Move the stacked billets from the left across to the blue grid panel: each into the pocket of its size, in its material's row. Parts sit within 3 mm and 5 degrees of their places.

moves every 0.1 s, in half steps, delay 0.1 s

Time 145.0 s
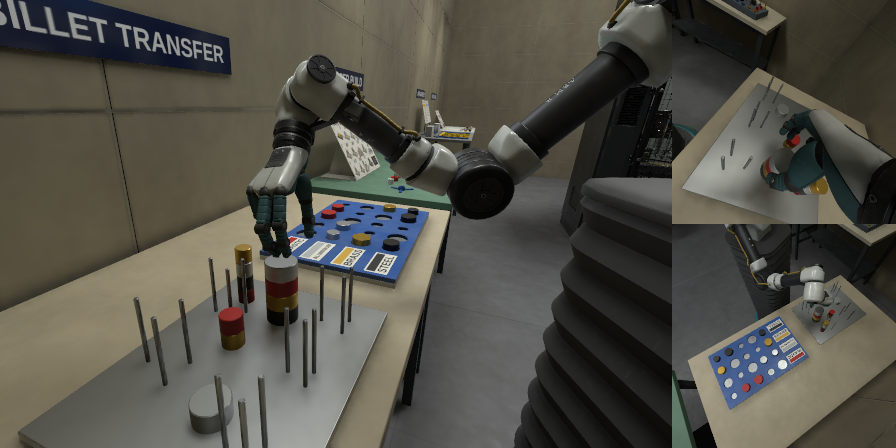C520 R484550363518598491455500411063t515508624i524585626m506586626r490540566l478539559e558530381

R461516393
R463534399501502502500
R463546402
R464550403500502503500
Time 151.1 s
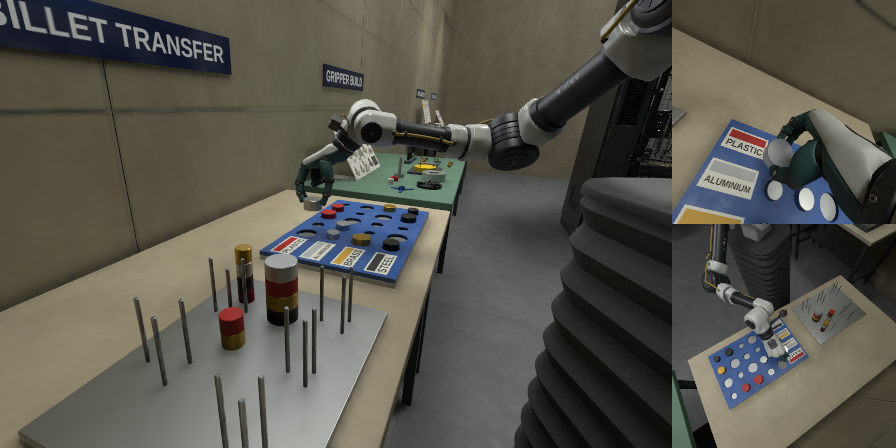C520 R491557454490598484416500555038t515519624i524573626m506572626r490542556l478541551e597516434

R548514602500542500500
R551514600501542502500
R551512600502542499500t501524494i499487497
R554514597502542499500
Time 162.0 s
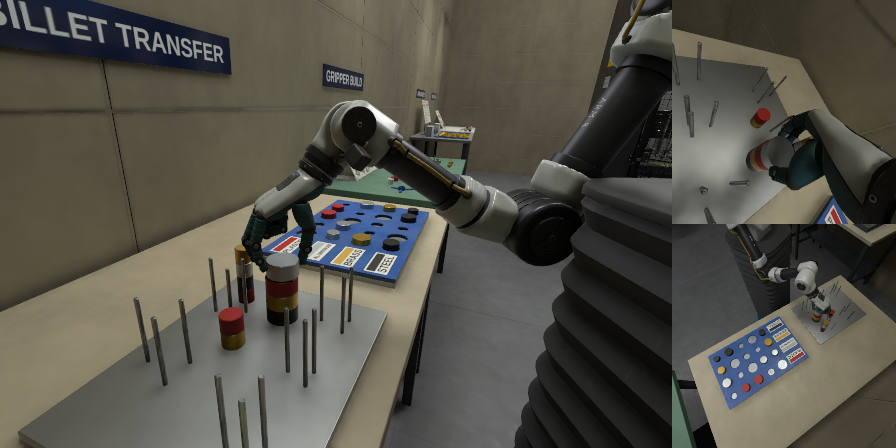C520 R481558370500600500404500472043t515518624i524577625m505575625r490540560l479539554e575542368

R525470583500528500500t501518496i498490498m500490497r500501497l500501498
R534486603500536500500t501515498i498491499m500491498
R536500609500538500500r500501498l500501499
R534508611500540500500t502521496i499490498m500490497l500501499
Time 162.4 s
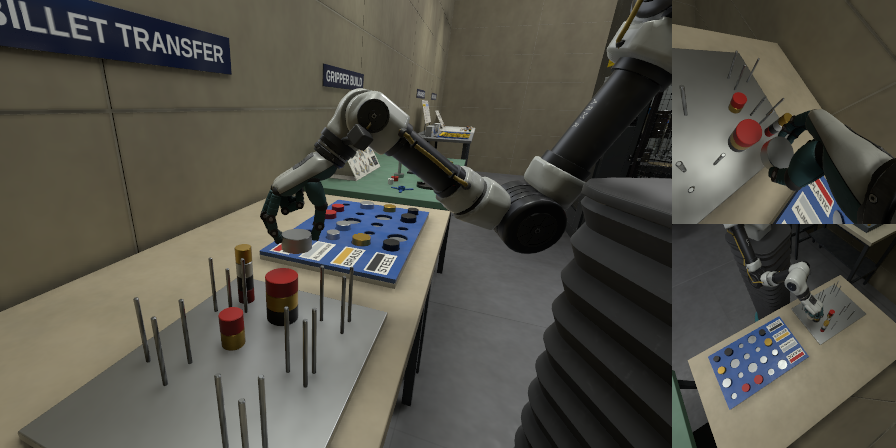C520 R487554390500600500400500495045t515516625i524576626m506575626r490541557l479540552e581542385

R534510611501540502500t502528493i499487497m500487496r499502499
R533508609501538502500t502530492i499486497l500501499
R533510609502538499500t502533491i498484497m500484495
R533510612502540499500t503534491i498483497
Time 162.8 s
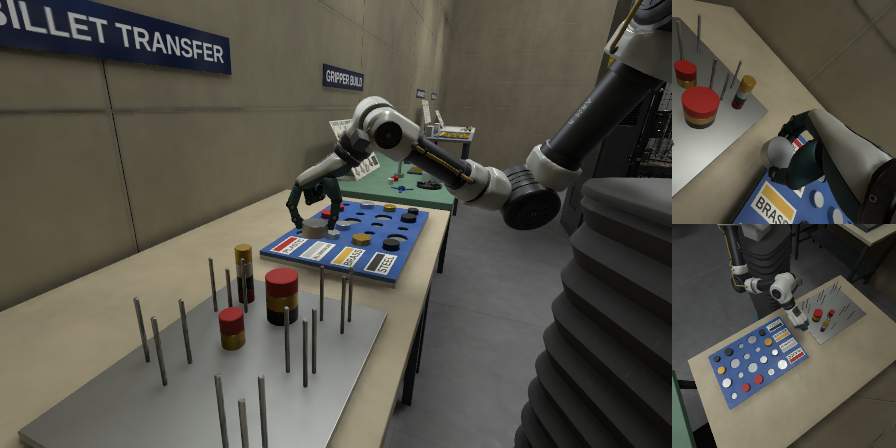C520 R494557412500600500402500521044t515517624i524576625m506575625r490543556l478542551e592538407

R534510611500540500500t502533491
R534510611501538502500t502531491i498484497
R533508609501538502500t502529492i498485497m500486495
R532510610502540499500t502527493i498486497m500487496
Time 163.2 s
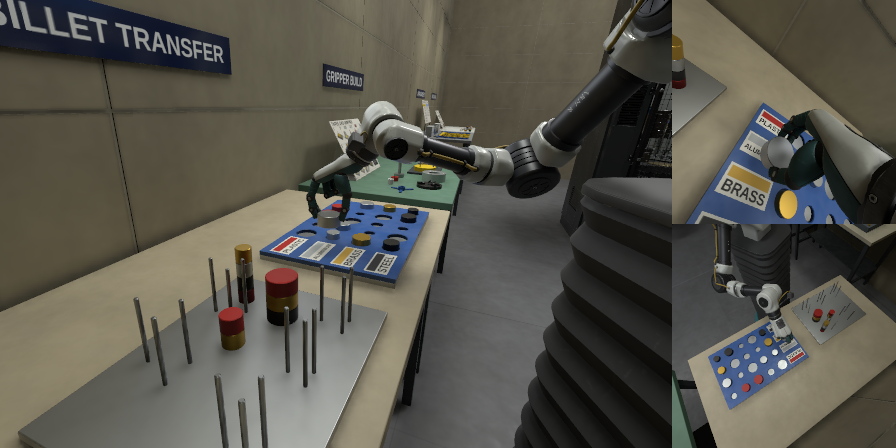C520 R501560434500600500411500546044t515517624i524576625m506575625r490543556l478542551e602527425

R532510610502540499500t502525494i498487497
R532510610500540500500i498487498
R533510612501538502500m501488497
R533510612500538500500t501526494
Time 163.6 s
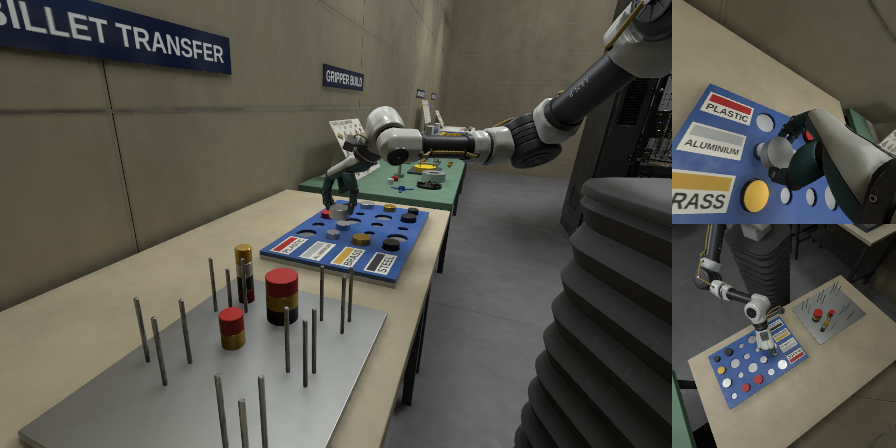C520 R507563457500600500427500568044t516517624i524576626m506575625r490543556l478542551e607514436

R534510611502538499500
R532514608502538499500
R530522602503536500500
R524536578501530502500t502524495
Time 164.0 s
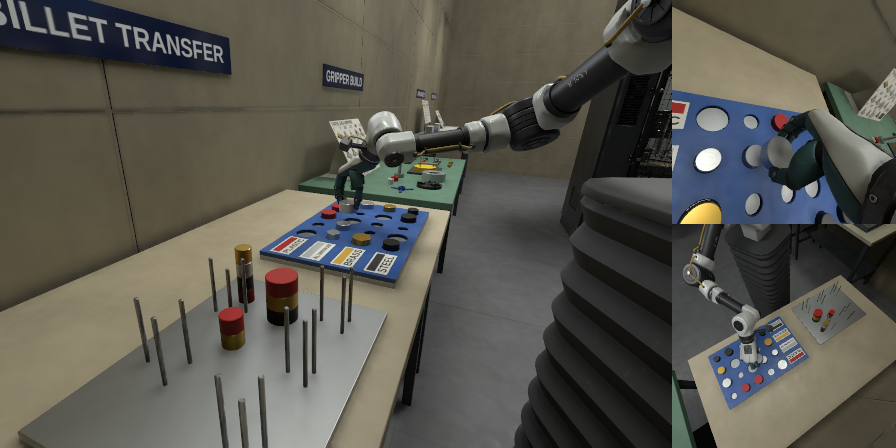C520 R513567479500600500447500585044t515517624i524577626m506575626r490543556l478542551e606509439

R517544550500520500500
R507536522502510499500
R502522506
R500510497
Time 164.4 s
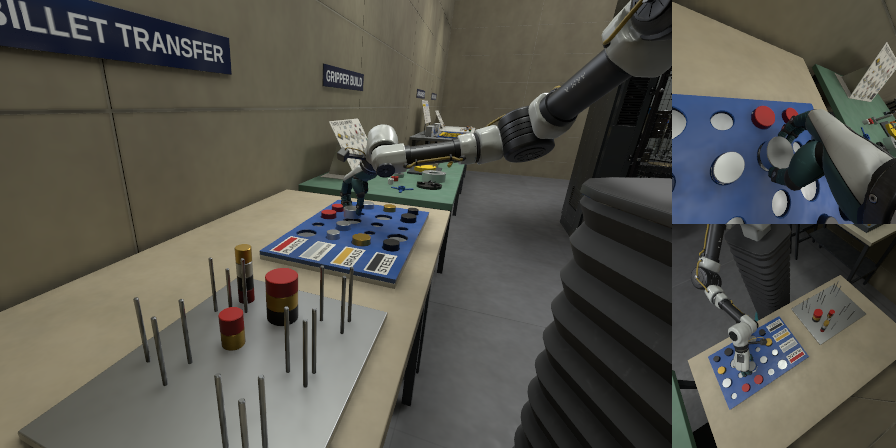C520 R516574486500600500455500589044t515516624i524576626m506575626r490543556l478542551e603515435

R502504496t502526494
hold
hold
Rt502527494m499486496
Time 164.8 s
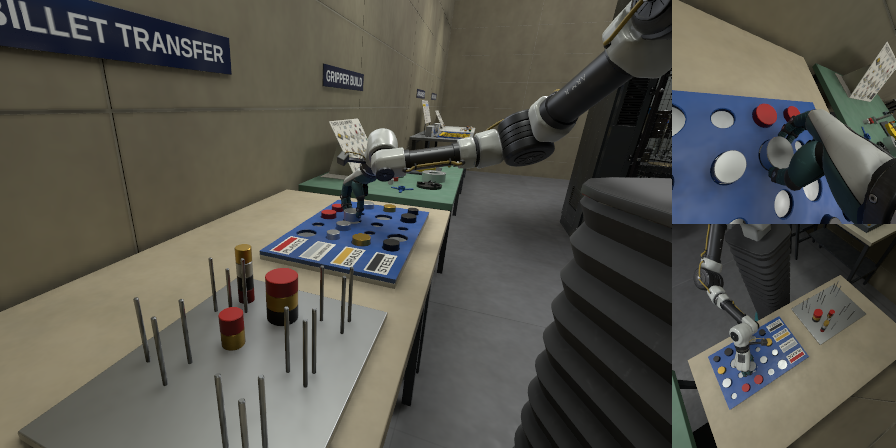C520 R516575486500600500455500589044t515516624i524576626m506575626r490543556l478542551e603516434

hold
hold
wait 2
R499496496
hold
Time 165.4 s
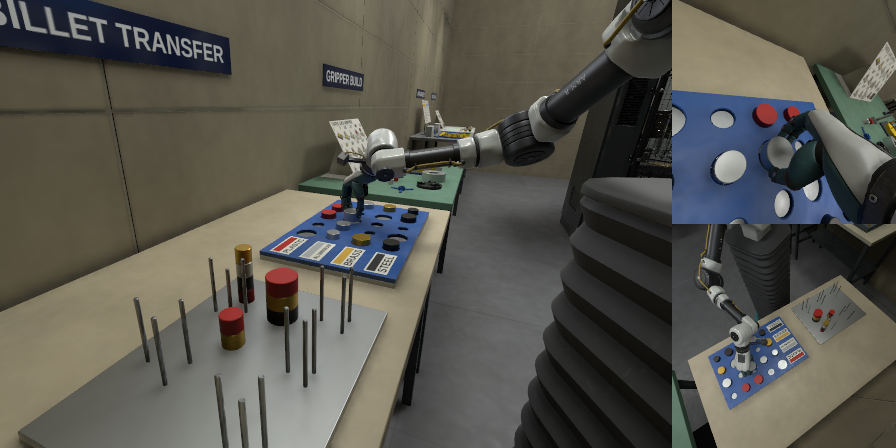C520 R516575486500600500455500589044t515516624i524576626m505575626r490543556l478542551e603516434

hold
hold
R500494500
R501494502
R502496503
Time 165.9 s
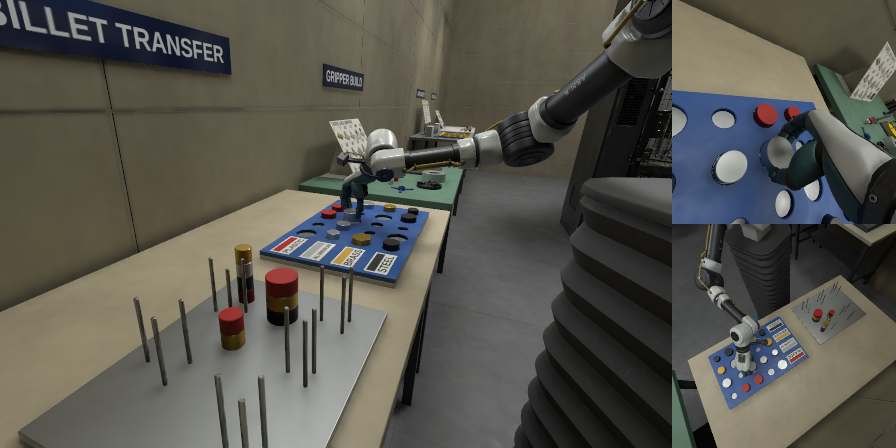C520 R516575486500600500455500589044t515516624i524576626m505575626r490543556l478542551e603516434

R501500502
hold
R500504497
R502506499
